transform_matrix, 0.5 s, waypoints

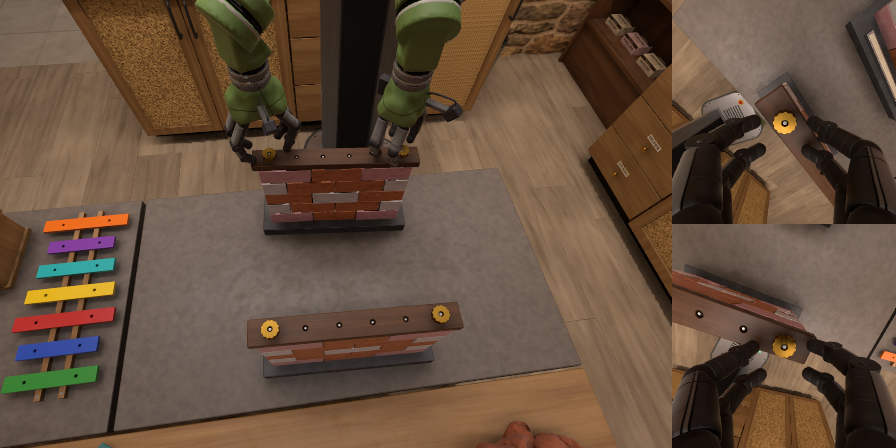R 586 -85 265, 0 0 -100, 59 -81 0, 52, tips 18 -34 146, 18 33 147, -18 29 146, -18 -29 146. L 530 150 264, 0 0 -100, 94 -35 0, 51, tips 19 33 147, 18 -34 146, -18 -29 146, -18 29 146. Base. Camera 999 124 782, -47 -8 -88, -21 98 2
right matrix: 0.805 0.593 -0.004 0.586 0.593 -0.805 -0.001 -0.085 -0.003 -0.002 -1.000 0.265; gripper: 0.052; thumb: 0.018 -0.034 0.146; index: 0.018 0.033 0.147; middle: -0.018 0.029 0.146; ring: -0.018 -0.029 0.146
left matrix: 0.350 0.937 -0.003 0.530 0.937 -0.350 -0.001 0.150 -0.002 -0.002 -1.000 0.264; gripper: 0.051; thumb: 0.019 0.033 0.147; index: 0.018 -0.034 0.146; middle: -0.018 -0.029 0.146; ring: -0.018 0.029 0.146
base: 0.000 0.000 0.000

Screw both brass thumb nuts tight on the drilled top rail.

right matrix: 0.805 0.593 -0.004 0.583 0.593 -0.805 -0.001 -0.095 -0.004 -0.001 -1.000 0.286; gripper: 0.050; thumb: 0.019 -0.033 0.146; index: 0.018 0.033 0.146; middle: -0.018 0.032 0.147; ring: -0.018 -0.032 0.146
left matrix: 0.349 0.937 -0.003 0.527 0.937 -0.349 -0.001 0.162 -0.002 -0.002 -1.000 0.288; gripper: 0.049; thumb: 0.019 0.032 0.146; index: 0.018 -0.033 0.147; middle: -0.018 -0.032 0.146; ring: -0.018 0.033 0.146
